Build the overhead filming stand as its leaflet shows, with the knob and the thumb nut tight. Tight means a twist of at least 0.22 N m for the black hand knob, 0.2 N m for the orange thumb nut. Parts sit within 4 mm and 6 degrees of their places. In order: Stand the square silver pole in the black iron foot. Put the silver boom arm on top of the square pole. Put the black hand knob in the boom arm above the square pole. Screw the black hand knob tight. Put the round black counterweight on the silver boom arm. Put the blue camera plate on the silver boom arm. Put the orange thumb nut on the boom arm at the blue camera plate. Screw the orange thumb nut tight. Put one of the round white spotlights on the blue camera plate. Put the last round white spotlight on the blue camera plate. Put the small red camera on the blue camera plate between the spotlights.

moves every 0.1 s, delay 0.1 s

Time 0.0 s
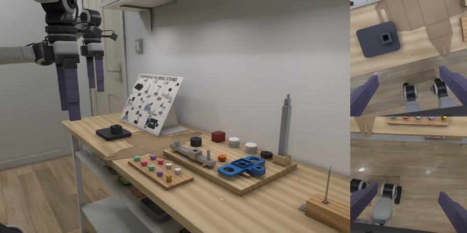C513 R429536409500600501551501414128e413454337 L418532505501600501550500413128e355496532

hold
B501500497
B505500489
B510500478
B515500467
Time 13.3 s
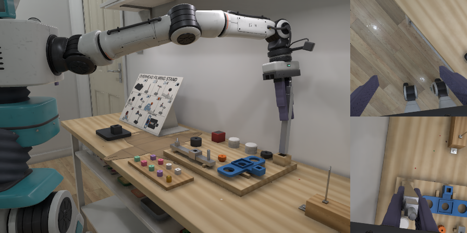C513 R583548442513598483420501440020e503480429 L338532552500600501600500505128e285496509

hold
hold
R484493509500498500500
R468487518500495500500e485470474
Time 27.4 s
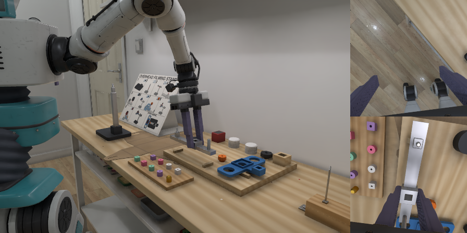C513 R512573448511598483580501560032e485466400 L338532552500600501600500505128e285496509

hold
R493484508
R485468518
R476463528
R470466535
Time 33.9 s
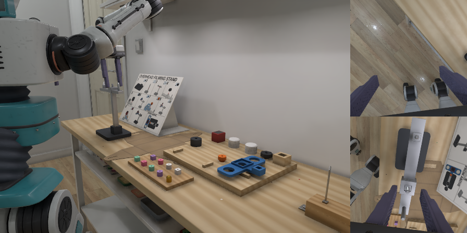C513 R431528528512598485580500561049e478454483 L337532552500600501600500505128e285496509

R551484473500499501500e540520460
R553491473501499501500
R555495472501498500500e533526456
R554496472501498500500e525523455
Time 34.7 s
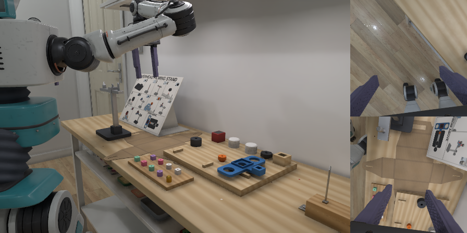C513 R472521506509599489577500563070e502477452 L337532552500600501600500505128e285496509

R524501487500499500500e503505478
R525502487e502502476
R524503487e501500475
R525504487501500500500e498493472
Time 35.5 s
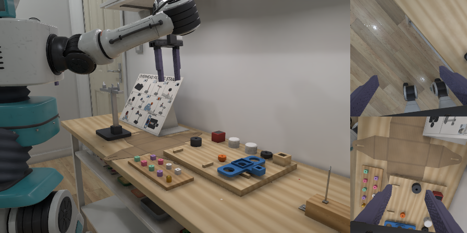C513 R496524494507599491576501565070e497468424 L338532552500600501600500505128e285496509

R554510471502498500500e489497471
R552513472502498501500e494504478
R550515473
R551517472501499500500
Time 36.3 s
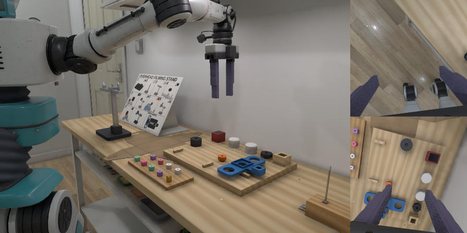C513 R543538468501600497573501568070e496474412 L338532552500600501600500505128e285496509

R549532476501499500500
R545538480501499500500
R540542484501498500500
R532544488501499500500
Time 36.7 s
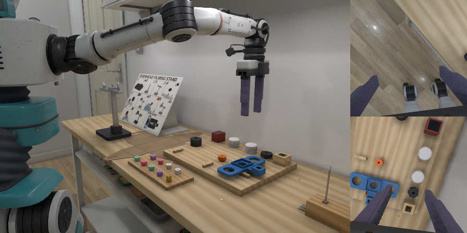C513 R564553457499600499572501570070e501483420 L338532552500600501600500505128e285496509

R524545492
R514539496500499499500
R506529499
R501515501
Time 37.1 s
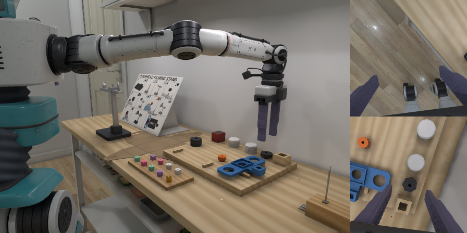C513 R573571453499600500571501571070e504492427 L338532552500600501600500505128e285496509

R500505502
hold
hold
R499511502500500500488
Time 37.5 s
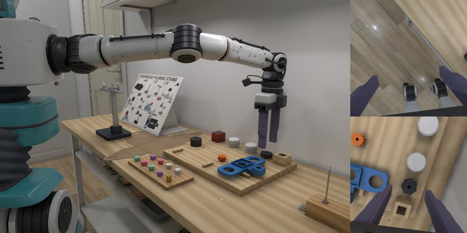C513 R573574453499600500571500571070e504492427 L338532552500600501600500505128e285496509

R497522503
R498524502
R500520500
R501511500
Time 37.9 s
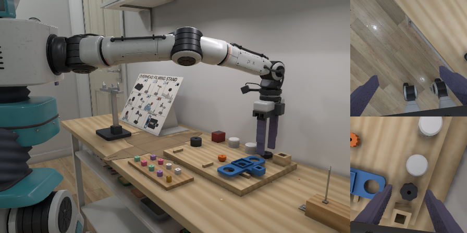C513 R572582454499600500571501571058e505495429 L338532552500600501600500505128e285496509

hold
R500500500
hold
hold
hold
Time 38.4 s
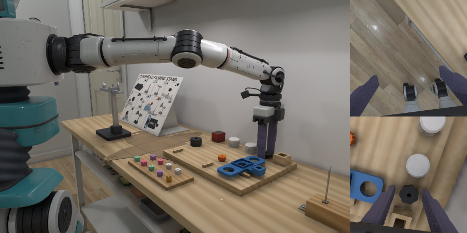C513 R572584454499600500571500571058e505496429 L338532552500600501600500505128e285496509

R501501501
R502503502500500500460
R501502502500500500460
R500501500500500500460
R500500499500500500460
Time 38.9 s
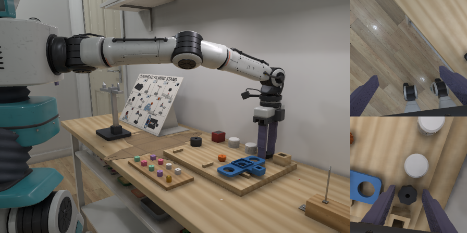C513 R573585454499600500571500571039e505496430 L338532552500600501600500505128e285496509

R500500499500500500490
R500500500500500500490
R500498500500500500490
R500491500
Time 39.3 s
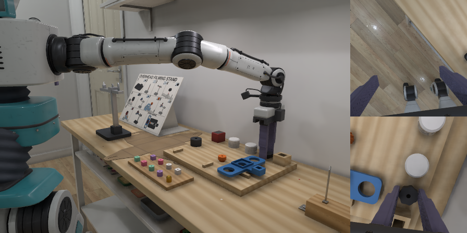C513 R573585454499600500570500571039e505496430 L338532552500600501600500505128e285496509

R500483500
R500481499
R500485498
R500492499
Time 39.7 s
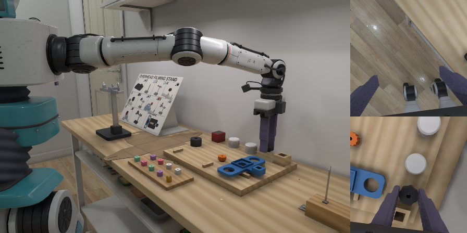C513 R573577454499600500571500571039e505494428 L338532552500600501600500505128e285496509

hold
hold
R499500501
hold
hold
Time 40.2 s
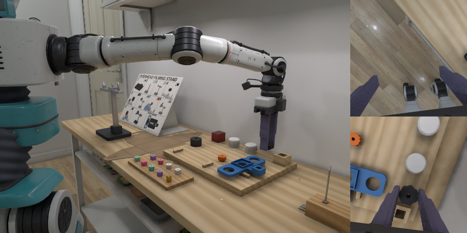C513 R573577454499600500570500571039e504493428 L338532552500600501600500505128e285496509

R485489508500499500500
R469477517500496500500
R459470521500488500500
R455469524500480501500
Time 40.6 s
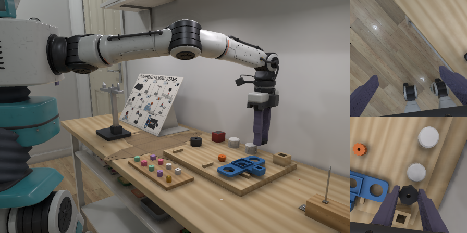C513 R564570459500600500567500575039e501486418 L338532552500600501600500505128e285496509

R454471527500473501500
R452473529500468502500
R450474528500465502500
R449475526500464501500
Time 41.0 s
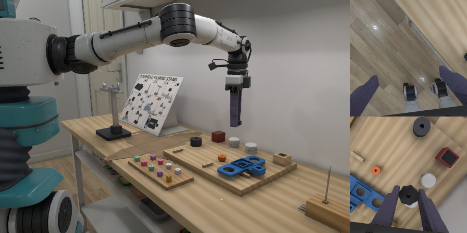C513 R543557471500600500529500596039e497481411 L338532552500600501600500505128e285496509

R448476526500464501500
R447477527499464502500
R447478527499464502500
R448478527500464501500
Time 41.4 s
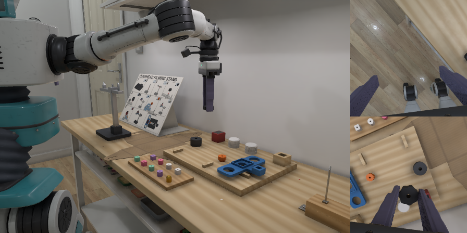C513 R521546482500600498475502597039e498480412 L338532552500600501600500505128e285496509

R451478527500464501500
R452478527500464502500
R450479527500464502500
R450480526500464501500e510504536
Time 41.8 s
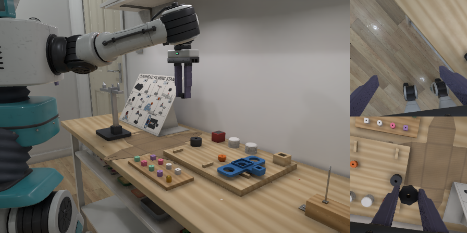C513 R499536494501600499427501569039e502483423 L338532552500600501600500505128e285496509

R451482525500466501500e508502541
R452484524500469501500e509519552
R465488518500477501500e507526548
R482494510500488501500e502517529
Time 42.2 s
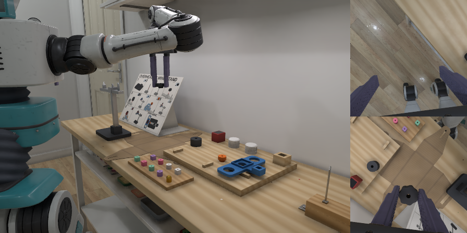C513 R478529505501600499403502525039e505490443 L337532552500600501600500505128e285496509

R491497505500494501500e500507514
R494499503500496500500e499500506
R494498504500496500500e498490502
R492497504500495500500e498483500
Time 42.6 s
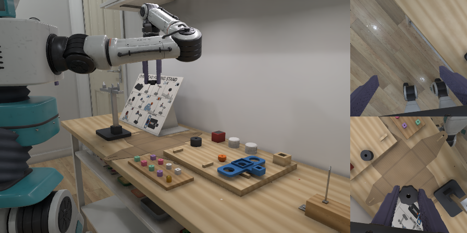C513 R473527507501600499401501515039e505490447 L338532552500600501600500505128e285496509

R491497505500494500500e497479499
R492497505500494500500
R492497505501495501500
R492497505501495501500
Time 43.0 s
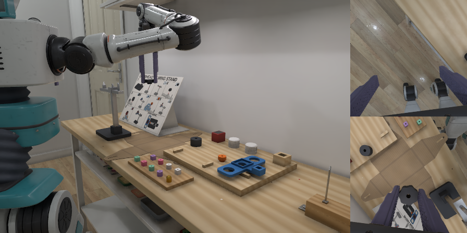C513 R470526509502600499400502507039e504481447 L337532552500600501600500505128e285496509

R492497504500495500500
R492497504500495500500
R492497504500495501500
R491497505500494501500
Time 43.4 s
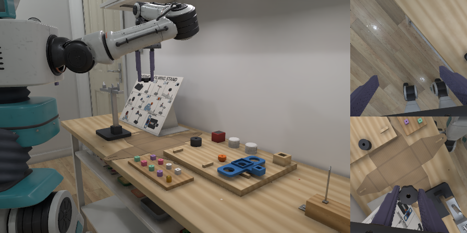C513 R466525511502600499400502499039e502474448 L337532552500600501600500505128e285496509

R476493514501484500500
R456488524501472500500
R445487528500467500500
R444489529500469501500
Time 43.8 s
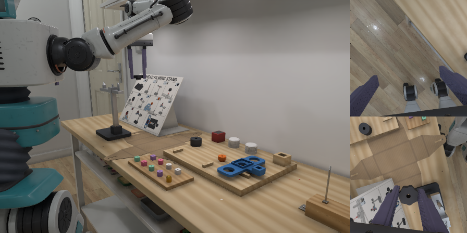C513 R452521518503600499405502468039e491456459 L338532552500600501600500505128e285496509

R447496527501477502500e474485543
R452504525501485502500e481502544
R468514518501492502500e490510533
R484521509e498511518
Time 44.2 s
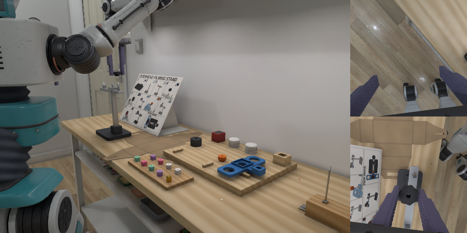C513 R430521530502600499420501440039e481453477 L338532552500600501600500505128e285496509

R495515503e501506507
Re501502502
hold
R500500500
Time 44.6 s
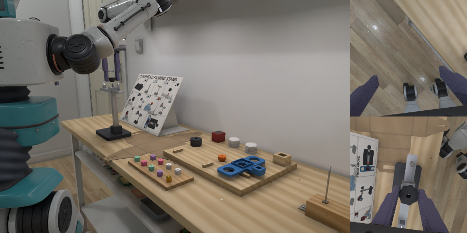C513 R427526531501600500420501440039e481454478 L338532552500600501600500505128e285496509

hold
R500502501
R500503503e500505505
R500504503e501508506
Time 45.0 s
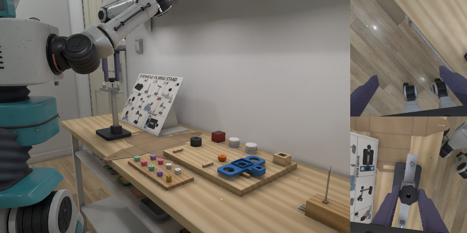C513 R427527532501600500420501440039e481455479 L337532552500600501600500505128e285496509

R500505502e502508505
R500506501e501505504
R500506500e500503502
R500504500
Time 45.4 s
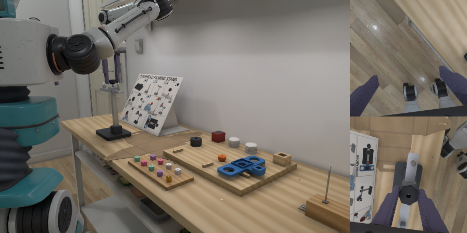C513 R427529532501600500420501440039e482458481 L338532552500600501600500505128e285496509

hold
hold
hold
R500502500
R500503500
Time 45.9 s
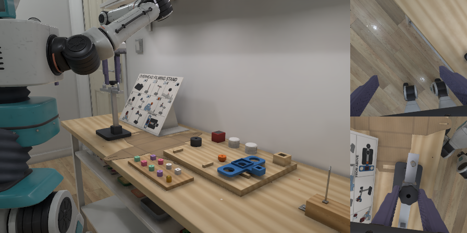C513 R427530532501600500420501440039e482458481 L338532552500600501600500505128e285496509

R500503500
R500503500500504500500
R500501500500523500500
R500501500500543500500
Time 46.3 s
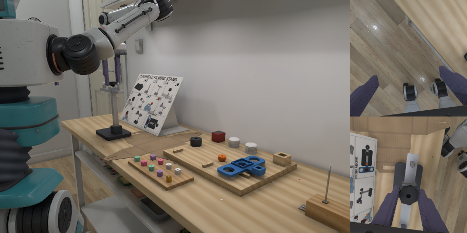C513 R428531532501600500412501453039e482457481 L338532552500600501600500505128e285496509

R500501500500552500500
R500501500500554500500
R499501500500554500500
R499501501500554501500
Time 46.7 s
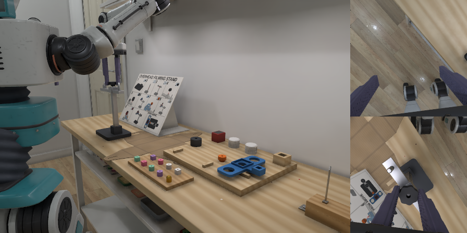C513 R428531532501600500405501532039e479452479 L338532552500600501600500505128e285496509

R500501501500554501500e498497499
R500501501500553501500e500499500
R499501501501553501500e501501501
R499501501501554500500e500501501
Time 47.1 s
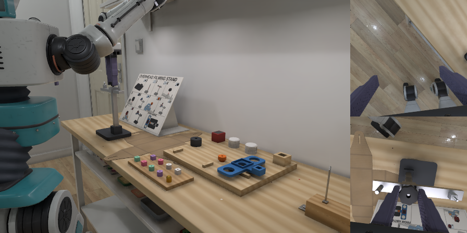C513 R427531531501600499469501595039e478450478 L338532552500600501600500505128e285496509

R500501502501554501500e501502500
R500501502501554501500e502503500
R500500502501554501500e501501500
R500500501501554500500e501500500
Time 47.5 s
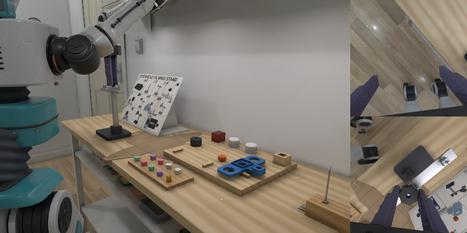C513 R427531532500600499550500587039e478451479 L338532552500600501600500505128e285496509

R501500501501554500500e500499499
R501500501501553500500e502502499
R501500500501553500500e500499499
R501500500501554500500e501500499
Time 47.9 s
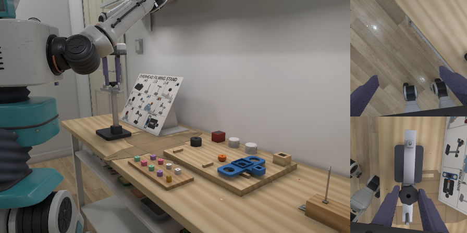C513 R427531532500600500595500532039e478451479 L338532552500600501600500505128e285496509

R500500500501554500500e501501500
R500500501501554501500e501501500
R500501501501553501500e500499499
R500501500501553501500e501501499
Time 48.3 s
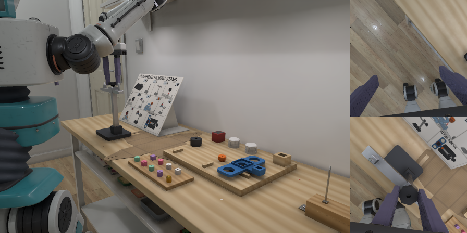C513 R427531533501600500588499452039e477450479 L338532552500600501600500505128e285496509

R500501500501554501500e503503500
R500501500501554501500e502502499
R500501500501554501500e502501498
R499501499502554501500e502500498
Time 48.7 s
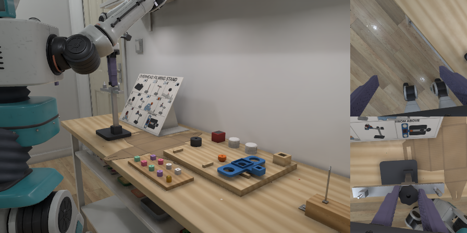C513 R427531533502600500523500403039e477450479 L337532552500600501600500505128e285496509

R499501499502554501500e498495496
R500501500501550501500e494490494
R500501501501531501500e495493496
Re499498499
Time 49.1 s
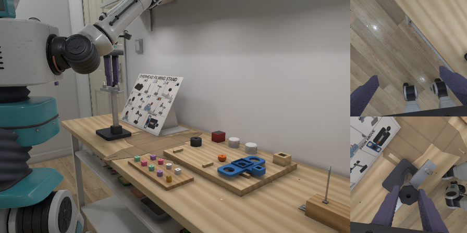C513 R428531532501600500457500410039e476447477 L337532552500600501600500505128e285496509

hold
hold
R500501501500499500515
R500501501500498500513
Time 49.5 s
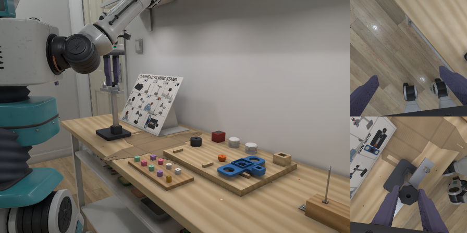C513 R428531532501600500456500410039e476447477 L338532552500600501600500505128e285496509

R500501501501496500500
R500501501501492500500
R500500500500475500500
R500500500500456500500
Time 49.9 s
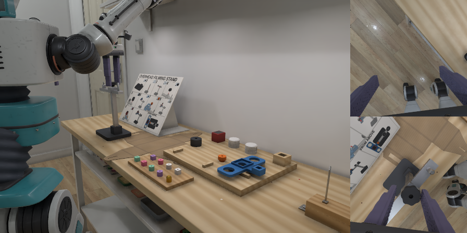C513 R427531533501600501475501403052e477449477 L338532552500600501600500505128e285496509

R500500500500448500500
R500500500499448499500e507514506
R500500500499448499500e507514506
R500500500499447500500
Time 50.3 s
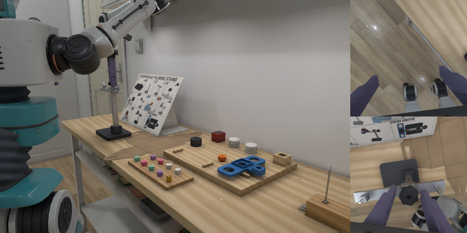C513 R427531533501600501561500421052e480455480 L337532552500600501600500505128e285496509

R500500500500447500500
R500500500500448500500
R500499500499448500500
R500499500499447500500e504511505
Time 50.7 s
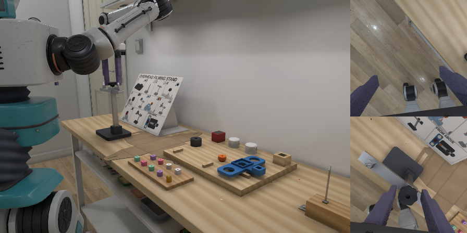C513 R427531532500600501598500480052e482458481 L338532552500600501600500505128e285496509

R500500501500447500500e505511505
R500501500500448500500e503509504
R499501499500448500500e502508504
R499500500500447499500e502508504
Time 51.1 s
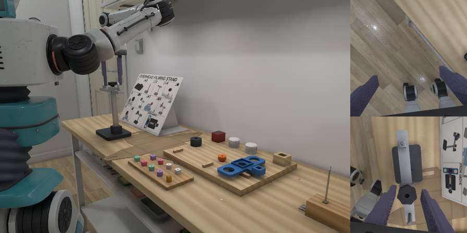C513 R427531531500600500582500557052e484463483 L338532552500600501600500505128e285496509

R500499500500447499500e502507504
R500500499499448500500e502507503
R500500500499448500500e502507502
R500500500500447500500e501502500
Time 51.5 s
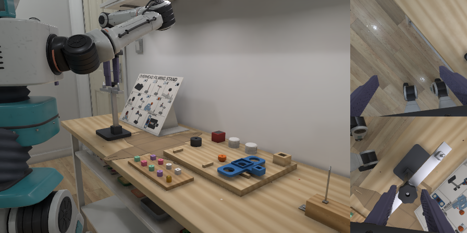C513 R427531531500600499514500599052e485466485 L338532552500600501600500505128e285496509

R500500500500447500500e500498499
R500500500500448500500
R500500500500448500500
R500501500499447500500e499498500
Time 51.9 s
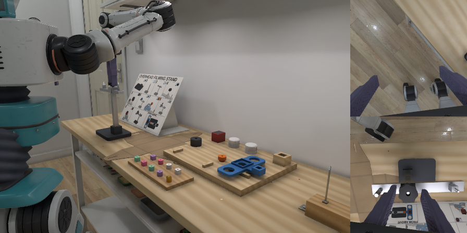C513 R428531532500600500438501578052e485467484 L338532552500600501600500505128e285496509

R500500500499447500500e499499500
R499499501500448500500e499499500
R500500501500448500500e499498499
R500500500500451500460
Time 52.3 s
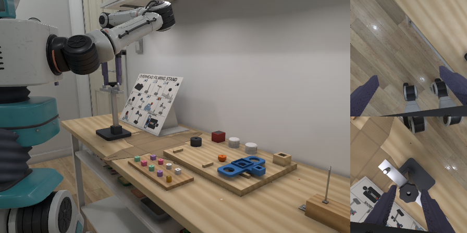C513 R428531532501600499400501509052e485466484 L338532552500600501600500505128e285496509

R500499500500471500460
R500499500500492500460
R500500500500501500460
R500501500500507500490
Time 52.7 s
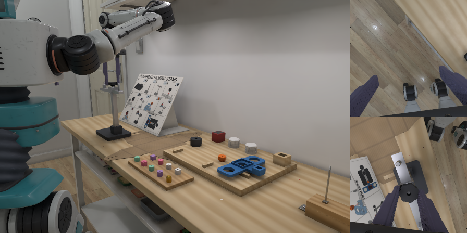C513 R428531532501600500401501484037e485466485 L338532552500600501600500505128e285496509

R499501500500526500490
R499501500501545500490
R500501500501552500500e499495497
R500501500500553501500e500496498
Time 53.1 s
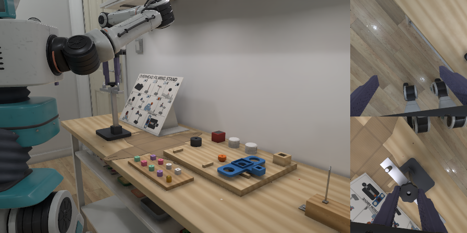C513 R428531532502600500413502550036e484464484 L338532552500600501600500505128e285496509

R500501500500554501500e499493497
R499501500501554501500e498492496
R498502500501554501500e497493496
R499502501500554501500e497492497
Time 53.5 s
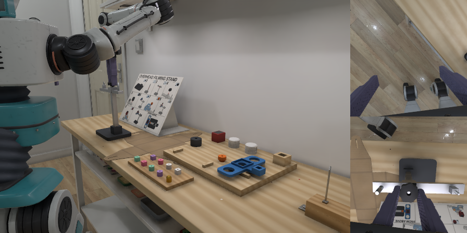C513 R428531531502600500479501598036e483460482 L338532552500600501600500505128e285496509

R498502501500553501500e497492496
R498502500501553501500e497492496
R498502501501554501500
R498503502501554502500
